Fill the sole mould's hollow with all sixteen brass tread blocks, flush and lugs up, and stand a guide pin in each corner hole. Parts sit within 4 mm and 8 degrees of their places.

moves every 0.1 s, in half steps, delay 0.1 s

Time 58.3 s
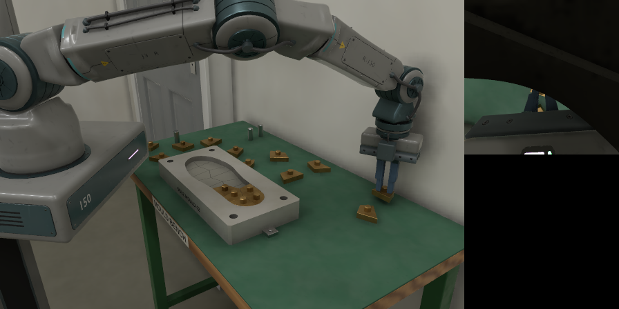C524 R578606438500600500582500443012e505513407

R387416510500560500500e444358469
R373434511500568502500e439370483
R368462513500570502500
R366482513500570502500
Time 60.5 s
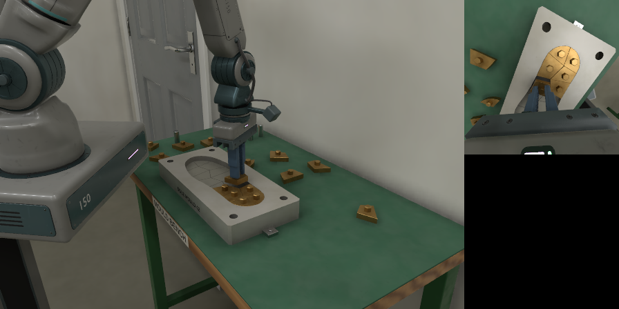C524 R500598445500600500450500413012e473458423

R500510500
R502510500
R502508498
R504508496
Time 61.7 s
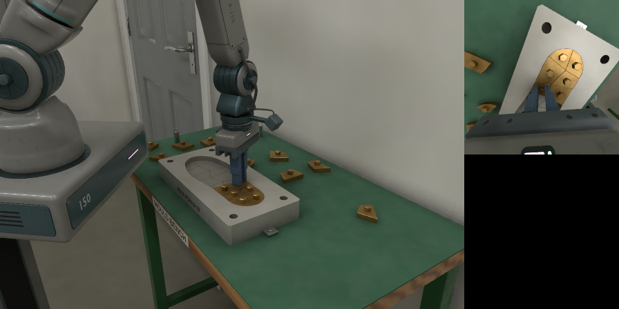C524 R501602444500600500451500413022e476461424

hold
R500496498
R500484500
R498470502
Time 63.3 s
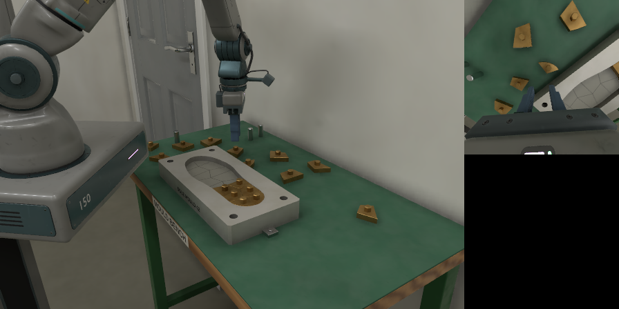C524 R500595495500600500492500400030e476466445

R498518570500482498500
R498532546500490500500
R500540522502496500500
R501538506e517528514
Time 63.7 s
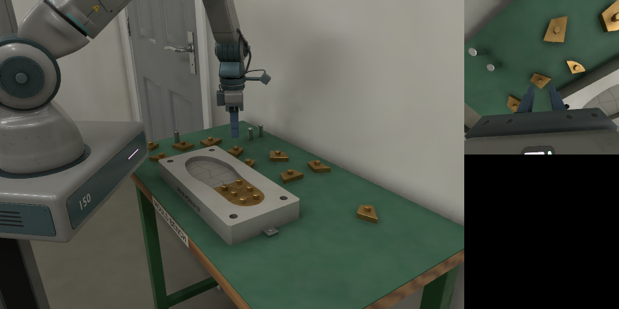C524 R500599509500600499503499400030e478474454

R500526500e512518505
R500514498
R500506500
hold
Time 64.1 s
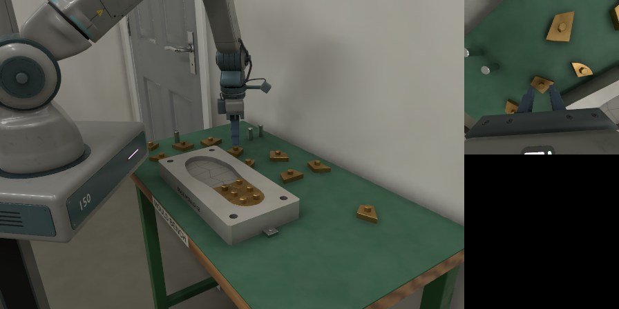C524 R500604509500600500503500400030e480478456

hold
hold
R500506500
R500514500
R498522500
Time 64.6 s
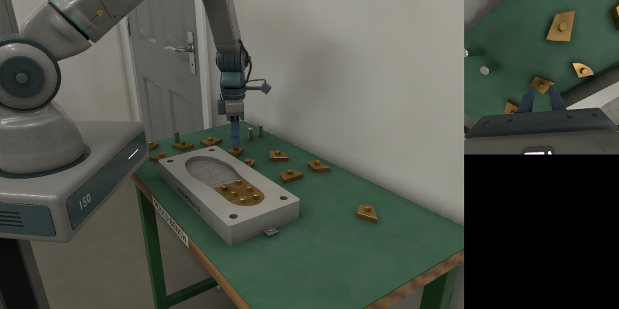C524 R500605509500600500503500400030e480478457

R498524500
R500518500
R502512500
hold
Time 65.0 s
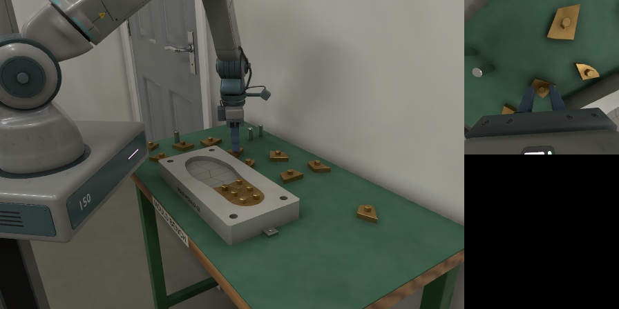C524 R500609509500600500503500400030e481481459

hold
hold
R500500500500500500470
hold
hold
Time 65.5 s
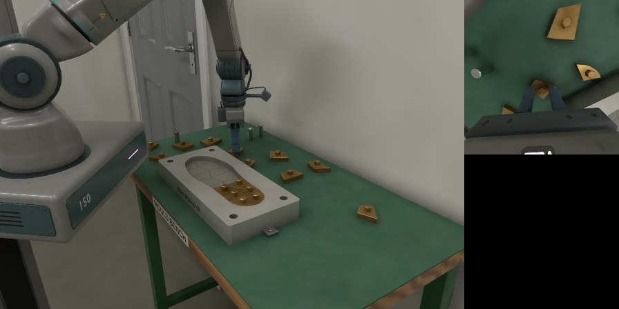C524 R500610509500600500503500400028e481481459

hold
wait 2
R499486492500502500500
R498470482500504500500
R498440456500512500500
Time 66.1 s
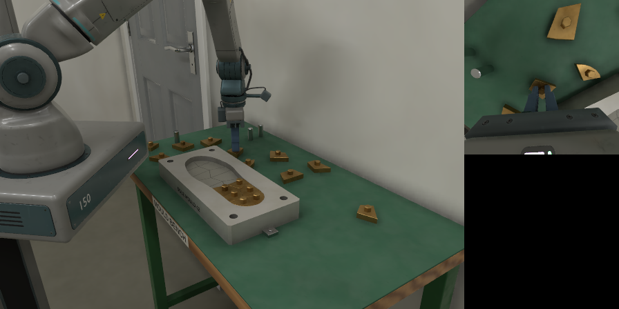C524 R500609509500600500503500400012e481481458

R496420427500520500500
R495420401500526500500
R494440387500530500500
R494466381498532502500e472448427
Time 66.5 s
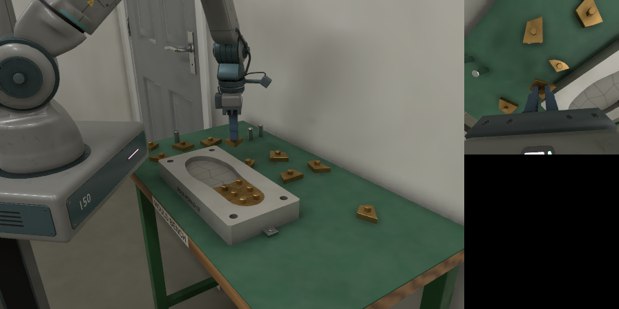C524 R499595495500600500490501400012e475467447

R494486381498532502500e479462436
R492498381500532500500e483470442
R492500385500530500500
R493500397498528500500
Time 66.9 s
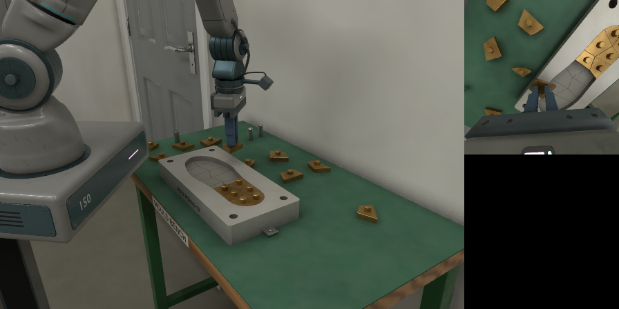C524 R498591471500600500468500405012e470458433

R495500413498524500500
R497510438500516500500
R499520460500510500500
R500530480
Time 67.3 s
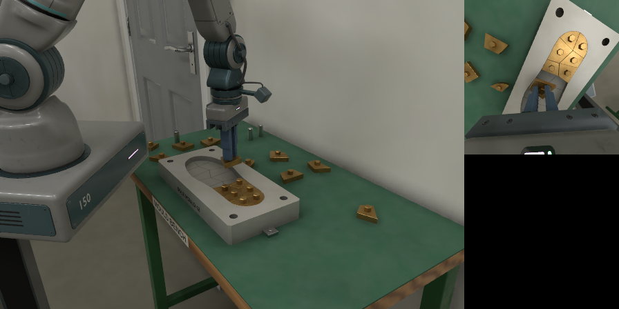C524 R496592453501600500453500412012e468454426

R499528494
R498520500
R500510500
hold
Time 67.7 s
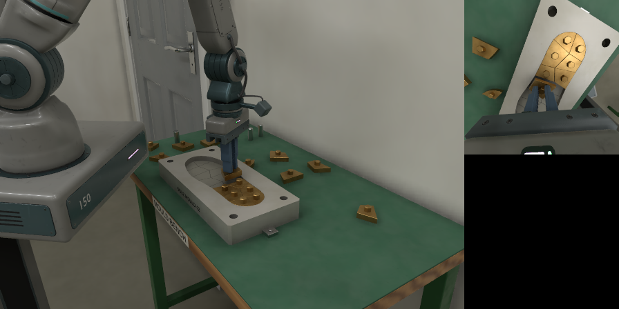C524 R496597450500600500451500413012e471457428

hold
hold
R500500500
R500504500
R500508500
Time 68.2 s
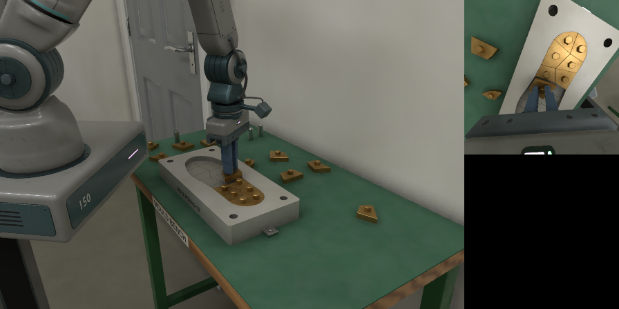C524 R496598450500600500451500413012e472458428

R500510500
R500510500
R500510500
R502508498500502500500
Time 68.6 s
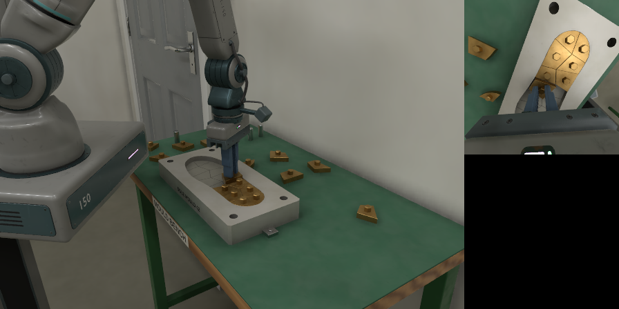C524 R497600450500600500451500413012e473459429

R504508498
R504506498
R502506498
hold
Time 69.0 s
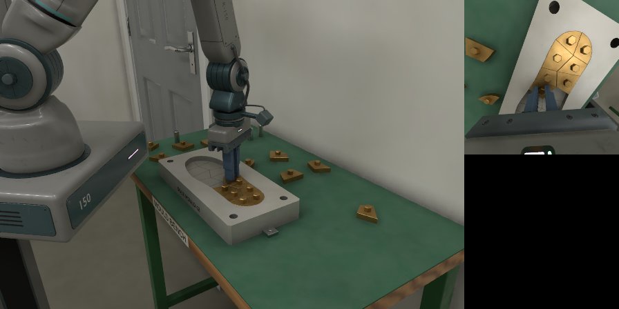C524 R497602450500600500450500413012e475461430

hold
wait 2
R500502500500500500510
R500502500500500500509
hold
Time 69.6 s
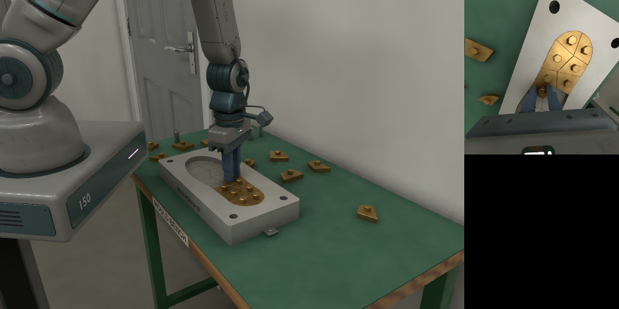C524 R497603450500600500450500413022e475461430

hold
R500490500
R500476500
R504464498
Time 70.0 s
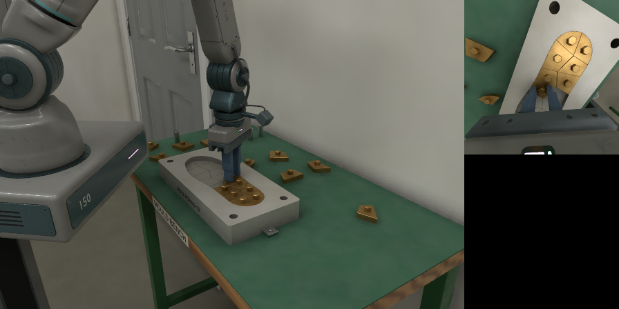C524 R497601450500600500450500413021e475461430

R513460493500502500500
R540468483500506500509
R575484470500510500500
R604496459500514500500e537530447
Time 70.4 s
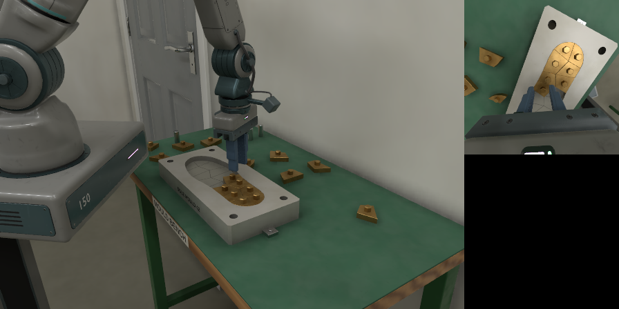C524 R503594448501600500448500415030e471457425

R620500454500518500500
R625500451500520500500
R627500451500518500500
R629500449500518500500
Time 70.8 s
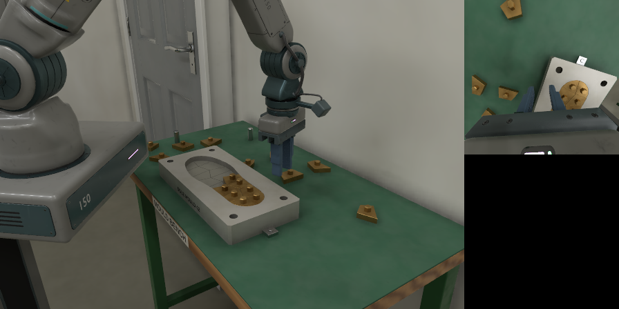C524 R527594438500600500438500422030e479464415

R629500447500518500500
R623502450500518498500
R614504456500518498500e544566478
R593512464500514498500
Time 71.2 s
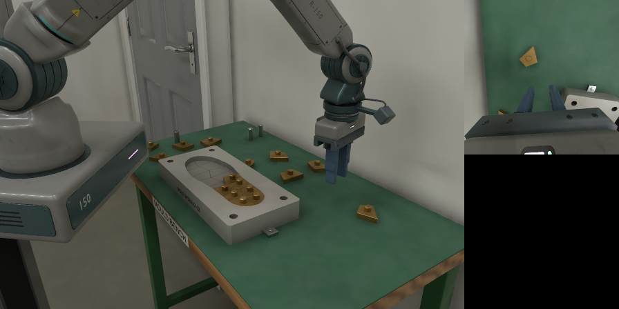C524 R553594428500600500428500431030e489476409

R567528474500510500500
R537540485
R516542495498502498500
R504532498
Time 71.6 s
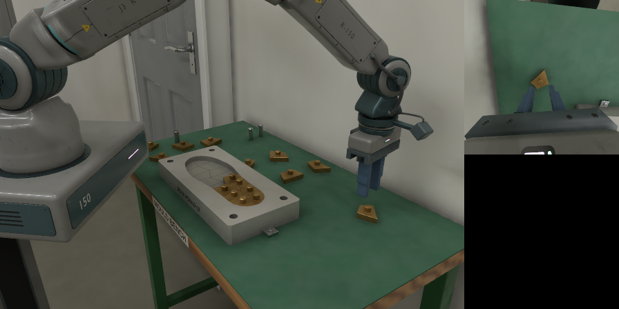C524 R565600423499600500424499435030e496489406

R500518500
R500510500
hold
hold
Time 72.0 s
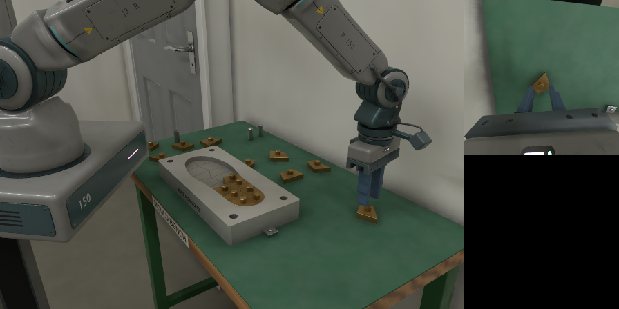C524 R565604423500600499424500435030e498492407

hold
R500506500
R500514500
R500522500
R500524502
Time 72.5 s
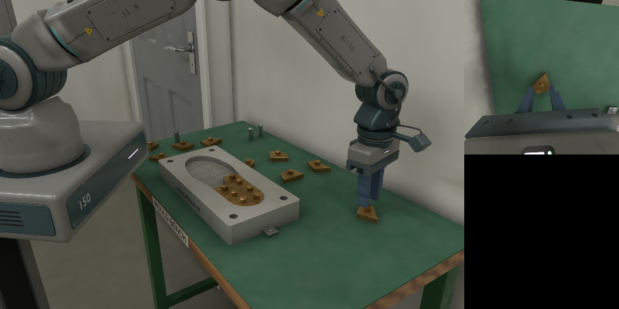C524 R565606423500600499424500435030e498493407

R500518502
R500512500
hold
hold
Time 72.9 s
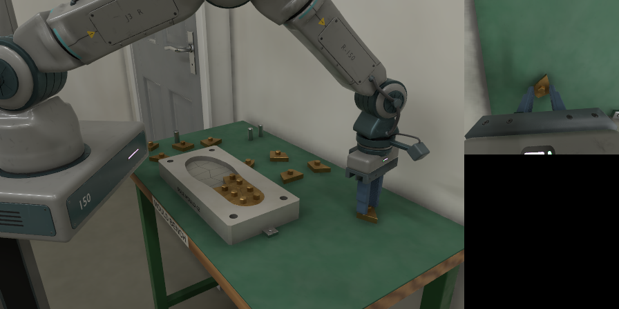C524 R566610423500600499424500435030e499495408

R500500500500500500470
hold
hold
hold
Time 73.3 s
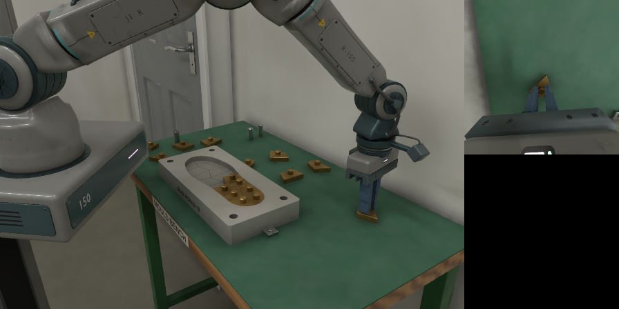C524 R566610423500600499424500435012e499495408

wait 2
R494486501500494500500
R483470507500486500500
R461438513500464500500
R436416521500444500500
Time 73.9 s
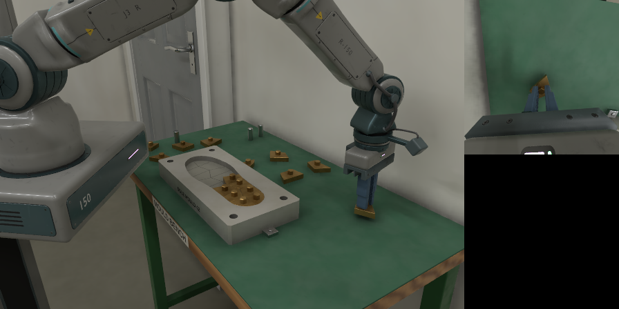C524 R563606424500600499429500430012e498492407

R420416525500428500500e444412473
R409436528500420502500
R407464528500416502500
R405482530500414502500
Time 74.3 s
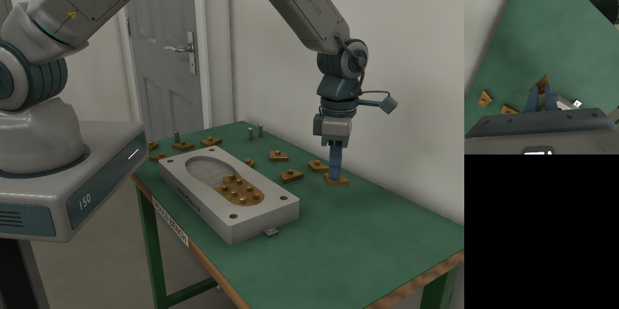C524 R547591429501600499473499404012e488476403

R405494530500414502500
R405498528500416500500
R405500528502416500500
R405498528500416502500e475476488
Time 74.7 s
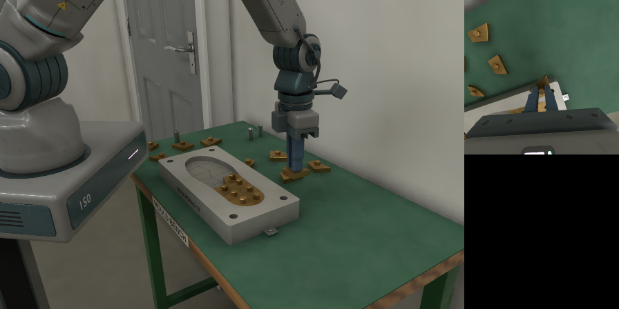C524 R527590435501600500533499406012e480467401

R407498528500416502500
R407500528500416500500
R405500528500416500500
R407498526500418500500
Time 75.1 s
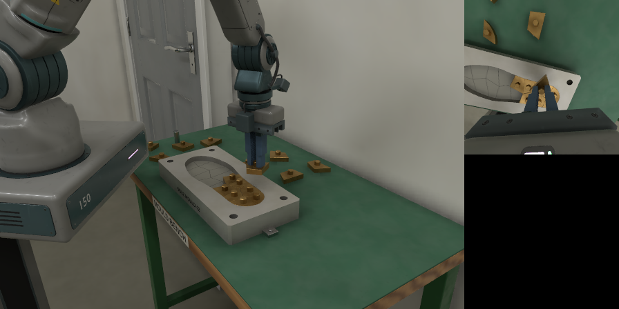C524 R508590441501600500581499442012e475462400

R416500525500424502500
R426502522500432502500e492494505
R444512515500450502500e503502508
R463522509500468500500e513508513
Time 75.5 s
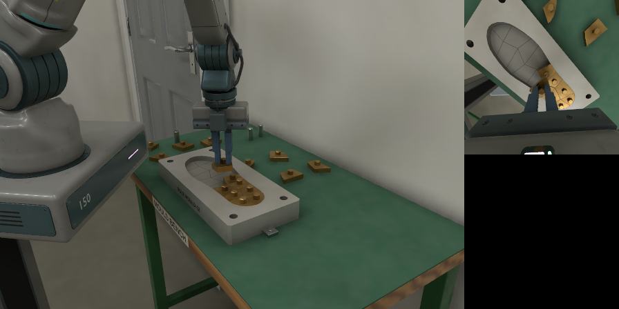C524 R491591446500600500600500490012e472458402

R482530504500484500500
R494532503
R500524500
R500514500
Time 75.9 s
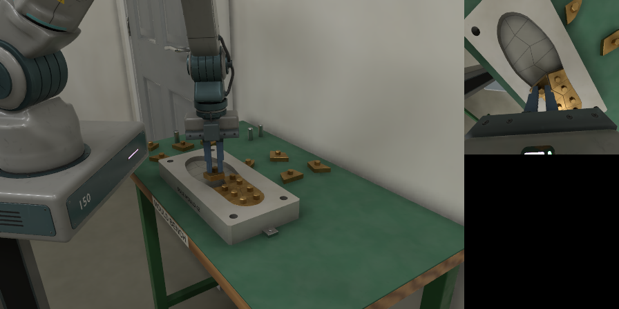C524 R488597447500600500600500501012e475461405

hold
hold
hold
R500502500
R500504500
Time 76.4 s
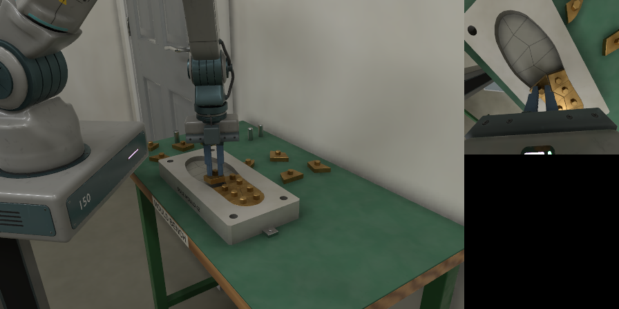C524 R488598447500600500600500500012e477462406

R500506500
R500508500
R500510498
R502510496
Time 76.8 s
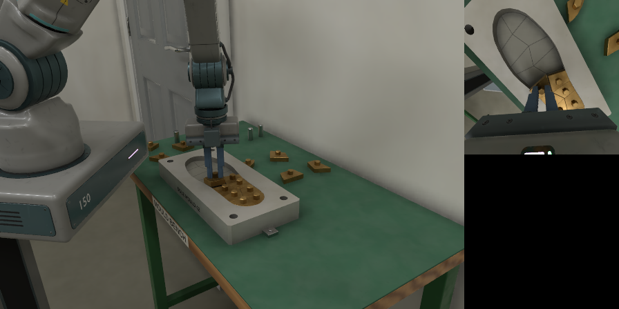C524 R488600447500600500600500500012e478463407

R503510494
R503508492
R503506492
R503504494
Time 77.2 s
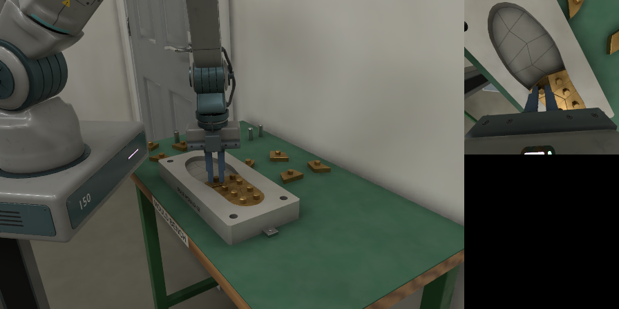C524 R488602446500600500600500500012e479464408

R502504496
hold
hold
R500498500500500500500
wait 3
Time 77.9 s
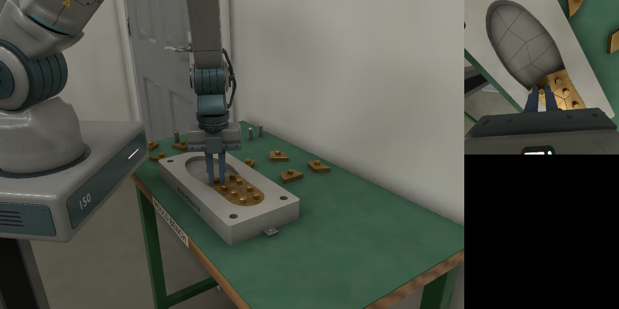C524 R488602445500600500600500501012e480465407

R500500500500500500510
R500500500500500500509
R500498500
R500486500
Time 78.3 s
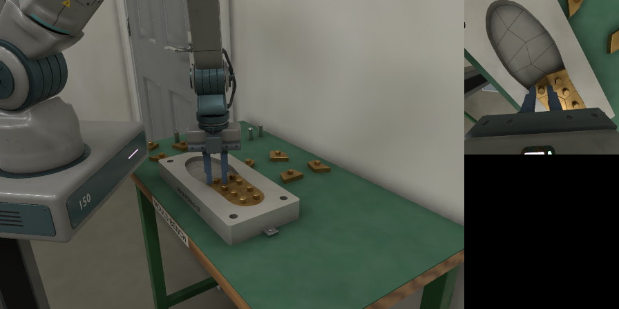C524 R488602445500600500600500501021e480465407

R500474500
R503466508500496500500
R510470523500488500509
R527482555500470500500
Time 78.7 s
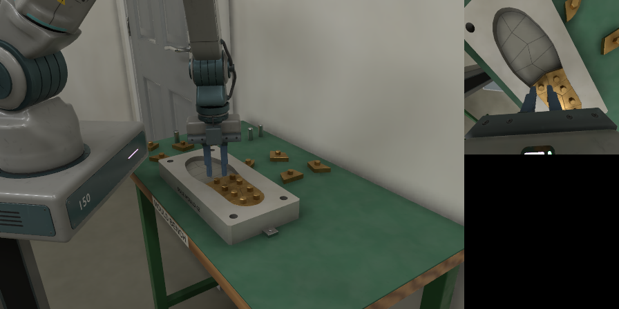C524 R489597447500600500600500503022e477462405

R541494586500454500500
R551500611500442500500
R554500619500436500500e559564537
R554500615500438500500e557568541
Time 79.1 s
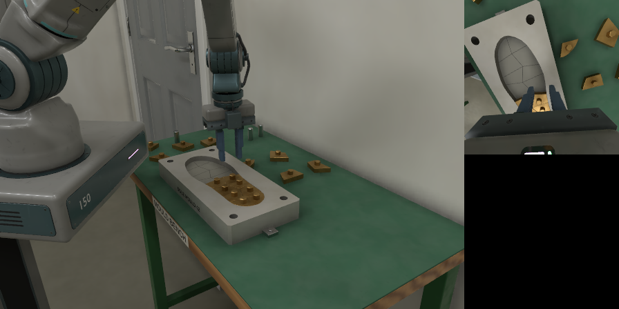C524 R498596465500600500593500536030e483468409

R549504603500444500500e547562542
R535516577500458498500e537554541
R522528550500474498500e527544532
R512536525502488500500e520536522
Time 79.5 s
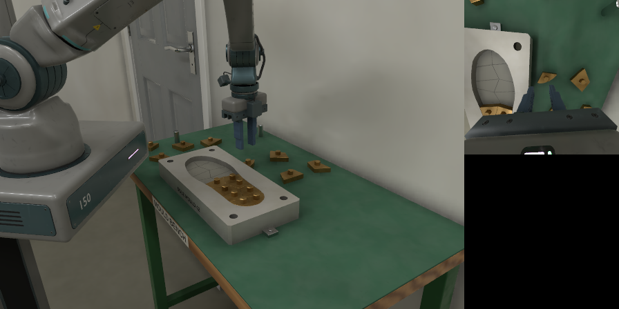C524 R507598484500600499575501566030e493481417

R505536508502494500500
R502526500
R500514498
hold
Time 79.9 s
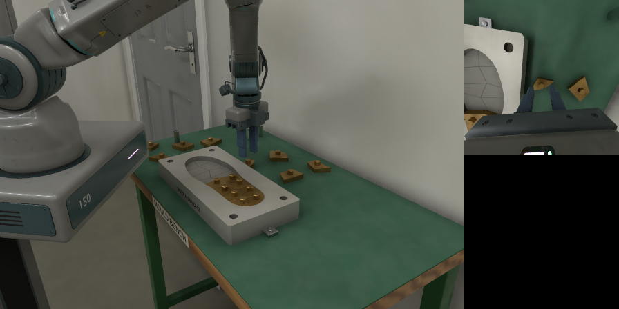C524 R508604486500600500572501570030e496487421

hold
hold
R500508500
R500516500
R500522500500498500500
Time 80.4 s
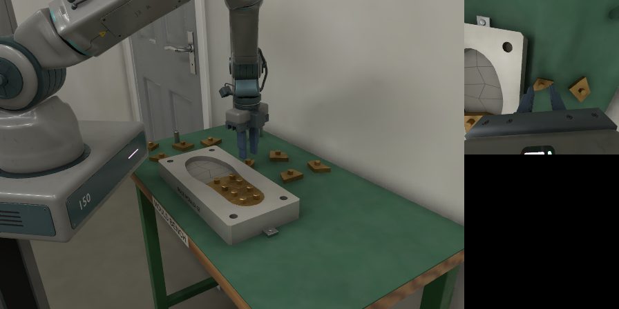C524 R508606486500600500572500569030e496488421

R500522500
R498518500
R500512500
hold
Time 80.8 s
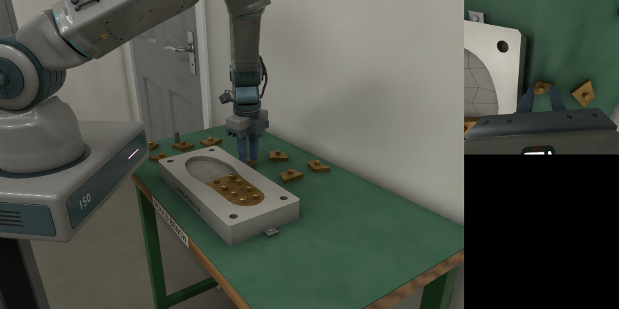C524 R508610486500600500571500570030e498490423

hold
R500500500500500500470
hold
hold
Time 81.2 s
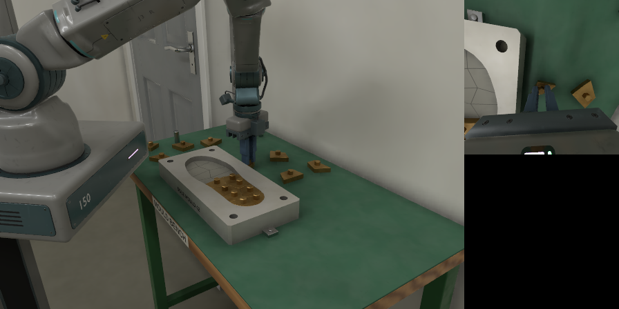C524 R508610486500600500571500570012e498491423

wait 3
R500486500
R498470500500504500500
R492444499500518500500
R482430496500534500500
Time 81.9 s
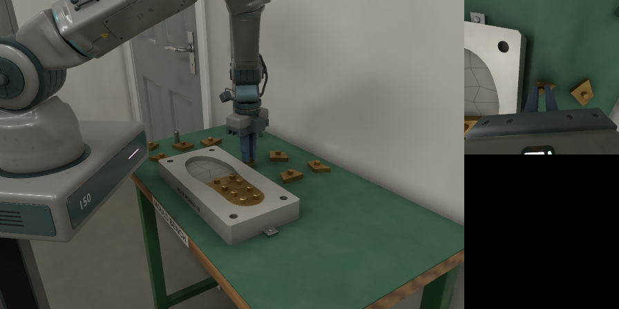C524 R508607486500600500572500569012e497489422

R474436496500554500500e466442493
R466460493500570500500e468450503
R463482491500580500500
R461494491500582502500
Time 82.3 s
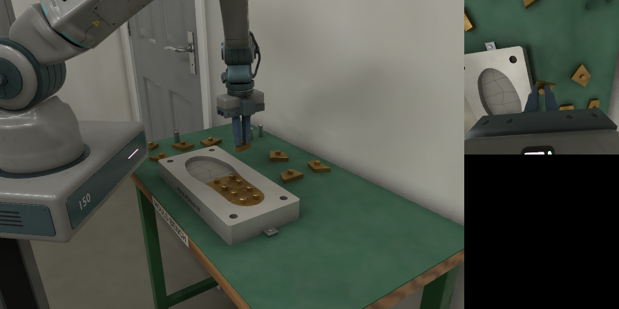C524 R503596485500600500592500540012e490478421

R461498491500584502500
R463500489500584502500
R463500489500584500500
R463498489500584500500e467468529
